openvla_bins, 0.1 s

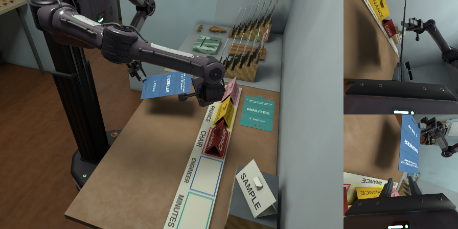R 100 -100 1033, -14 -13 98, -31 -93 -17, 42. L -129 -163 1196, 42 63 -66, -29 -59 -75, 0. Base. Camera 783, 0 -75 -66

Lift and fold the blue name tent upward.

115 134 125 141 120 128 97 124 125 131 122 133 135 0 128 128 128
